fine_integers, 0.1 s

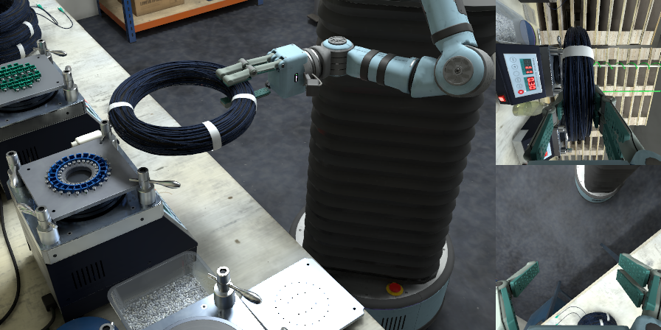R 553 -211 286, 0 0 -100, 0 100 0, 120. L 309 459 281, 75 66 1, -1 -1 100, 39. Camera 86 1354 852, 17 -76 -63, -98 -20 -1
55349,-21114,28573,0,-31410,19,11993,30936,45857,28069,7691,17081,17301,3883

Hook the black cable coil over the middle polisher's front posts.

55290,-21196,28584,7,-31404,6,11999,34155,48567,28841,7297,17042,17721,2896
